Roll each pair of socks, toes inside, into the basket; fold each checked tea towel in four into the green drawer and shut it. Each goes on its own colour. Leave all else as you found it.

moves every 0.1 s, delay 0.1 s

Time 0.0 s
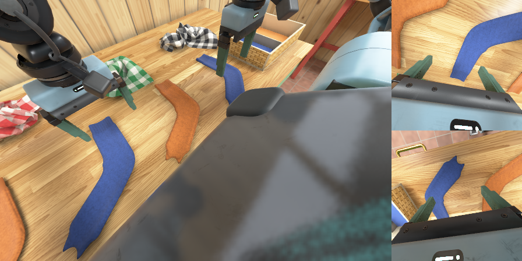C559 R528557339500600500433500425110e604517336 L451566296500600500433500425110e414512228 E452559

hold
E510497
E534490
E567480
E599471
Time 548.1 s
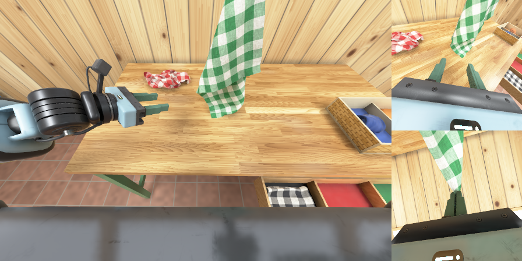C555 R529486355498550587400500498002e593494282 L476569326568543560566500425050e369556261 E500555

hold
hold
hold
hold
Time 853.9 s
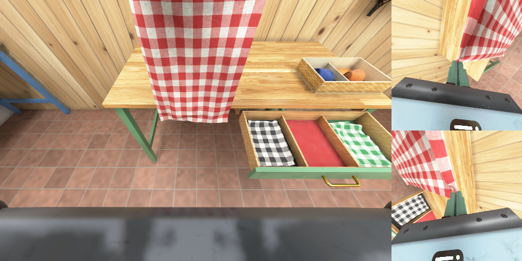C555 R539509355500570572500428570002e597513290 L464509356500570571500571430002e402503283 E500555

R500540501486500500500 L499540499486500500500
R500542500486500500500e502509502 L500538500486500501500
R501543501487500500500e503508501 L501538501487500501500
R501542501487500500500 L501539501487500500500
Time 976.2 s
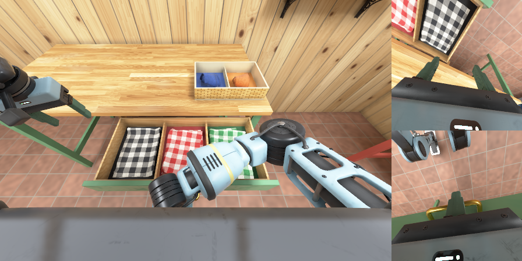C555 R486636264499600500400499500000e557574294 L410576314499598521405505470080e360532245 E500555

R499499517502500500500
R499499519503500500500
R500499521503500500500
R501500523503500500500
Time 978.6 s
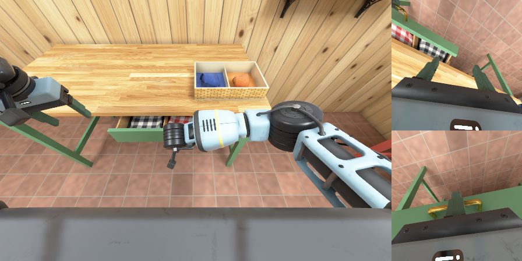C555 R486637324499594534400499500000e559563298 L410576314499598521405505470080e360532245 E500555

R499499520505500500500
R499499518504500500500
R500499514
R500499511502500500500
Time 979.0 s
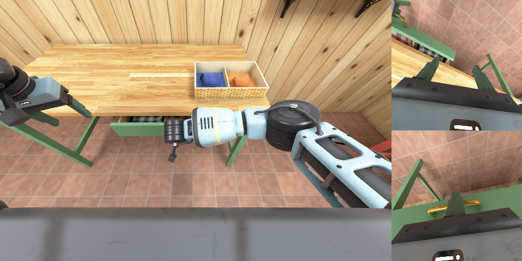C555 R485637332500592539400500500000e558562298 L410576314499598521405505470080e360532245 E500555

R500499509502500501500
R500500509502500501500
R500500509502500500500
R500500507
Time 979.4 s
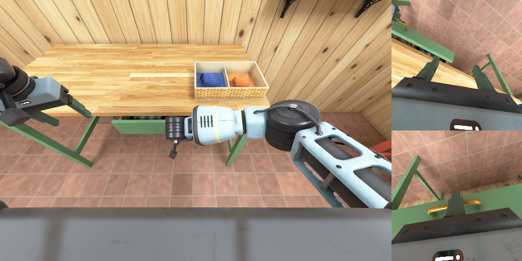C555 R485637336499591542400499500000e557562298 L410576314499598521405505470080e360532245 E500555

R500500504
hold
hold
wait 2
R500500502
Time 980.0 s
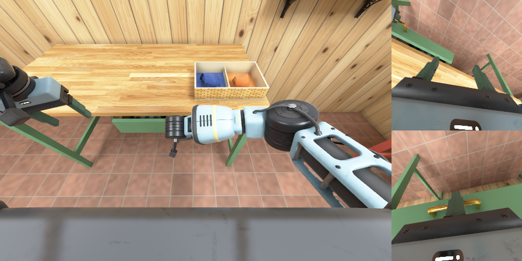C555 R485637337499591542400499499000e557562298 L410576314499598521405505470080e360532245 E500555

R500500503
R500501504
R500501504
R501501504
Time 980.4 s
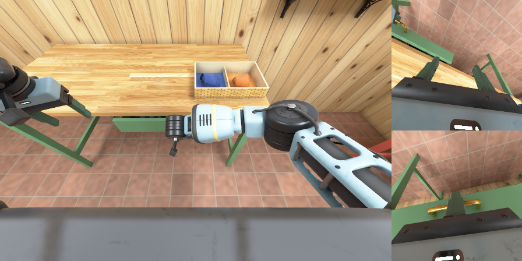C555 R485637338499591542400499500000e557562298 L410576314499598521405505470080e360532245 E500555

R501501504
R501501505
R501501504
R501501504
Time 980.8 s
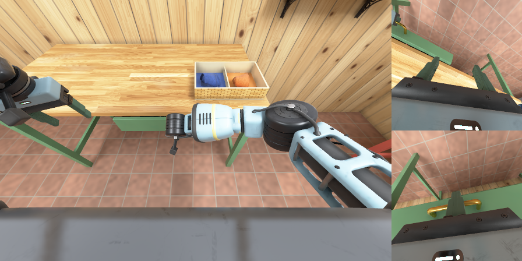C555 R485637340499591542400499499000e556562298 L410576314499598521405505470080e360532245 E500555

R501501504
R501501504
R500500504
R500500504
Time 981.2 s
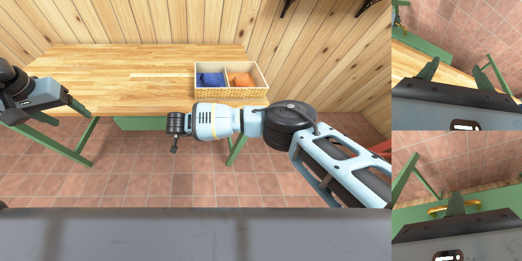C555 R486637342499591542400499500000e556562298 L410576314499598521405505470080e360532245 E500555

R500499503
R500499503
R500499504
R500500504
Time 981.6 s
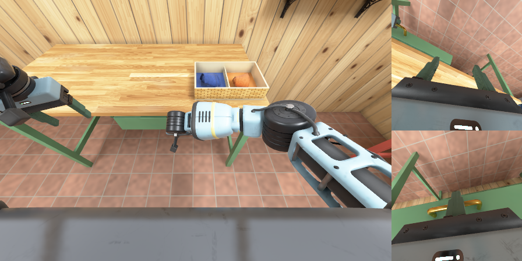C555 R486637343499591542400499500000e556562298 L410576314499598521405505470080e360532245 E500555

R500500504
R500500504
R500500504
R500500504
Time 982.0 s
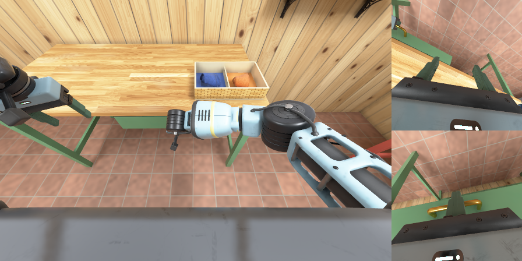C555 R485637344499591542400499500000e555562298 L410576314499598521405505470080e360532245 E500555

R500500503
R500499503
R500499504
R500499505
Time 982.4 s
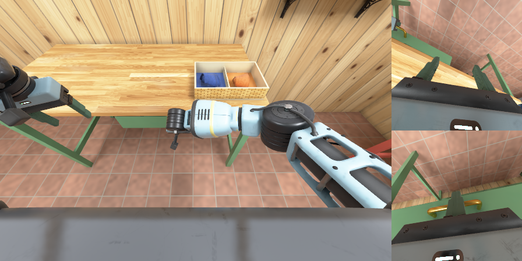C555 R485637345499591542400499500000e554562298 L410576314499598521405505470080e360532245 E500555

R500500500
hold
hold
hold
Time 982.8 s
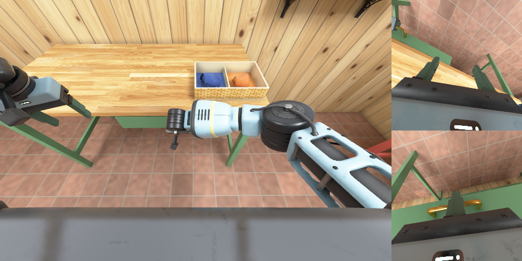C555 R485637345499591542400499500000e555562298 L410576314499598521405505470080e360532245 E500555

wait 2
R500498494
R500497488
R502496484
R504493484500500500514
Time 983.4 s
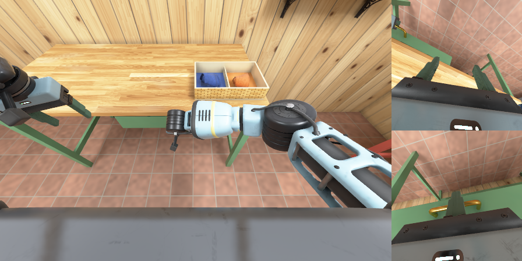C555 R485637343499591542400499500000e556562298 L410576314499598521405505470080e360532245 E500555

R509489484499501500512
R513486484498501500520
R518482485497502501500
R521479485496503501524
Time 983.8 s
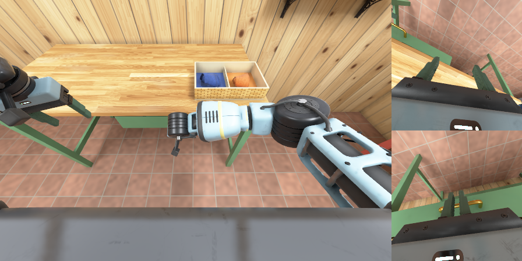C555 R489632336499591541400499500016e562559299 L410576314499598521405505470080e360532245 E500555

R523477485496503501500
R524478484497502501512
R525478485497502500500
R525478486496503500504
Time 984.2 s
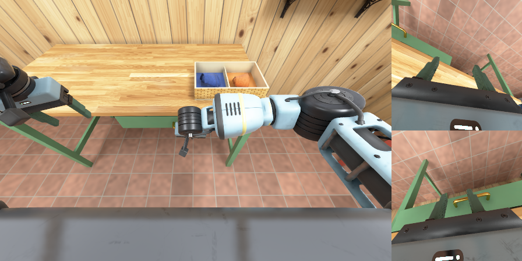C555 R499622329499593537400497504052e574554300 L410576314499598521405505470080e360532245 E500555

R525477490496503501500
R527478493497503501505
R529477494497503500500
R530476494496503500505
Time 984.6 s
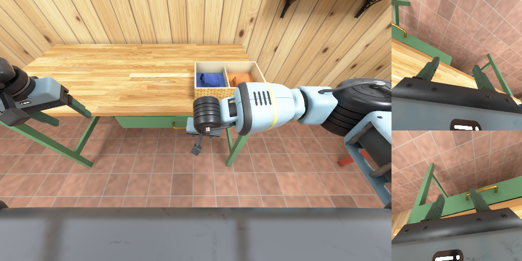C555 R510613324499594533400496509061e586548298 L410576314499598521405505470080e360532245 E500555

R530475494497503501500
R530477493497503501504
R529477493497503501500
R529477494497504500505
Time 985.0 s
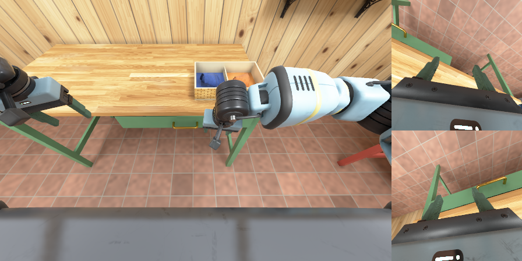C555 R523602321499596528401495513070e600542294 L410576314499598521405505470080e360532245 E500555

R529477495497504500500
R529478495496503501505
R530476495496503501500
R529477494497503501500
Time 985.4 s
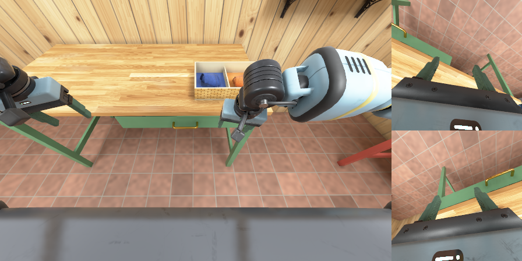C555 R536592319499597524402495518080e611537288 L410576314499598521405505470080e360532245 E500555

R518486497
R506496499
hold
hold
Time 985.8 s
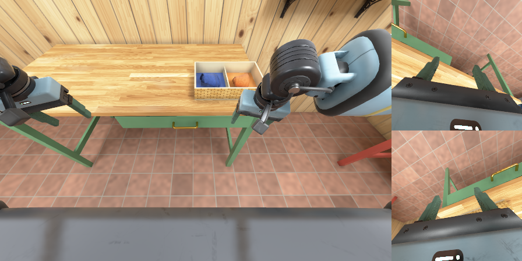C555 R544586317499598522402494521080e618535282 L410576314499598521405505470080e360532245 E500555

hold
hold
hold
hold
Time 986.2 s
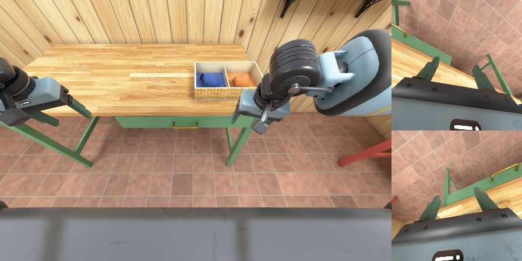C555 R544586317499598521402494521080e618535283 L410576314499598521405505470080e360532245 E500555

hold
hold
hold
hold
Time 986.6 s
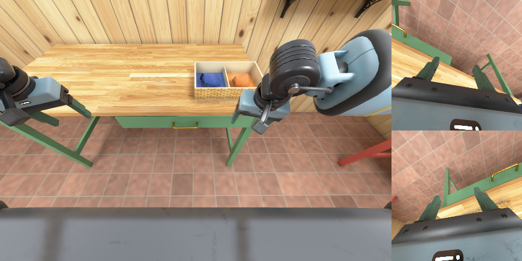C555 R544586317499598521402494521080e618535283 L410576314499598521405505470080e360532245 E500555

done
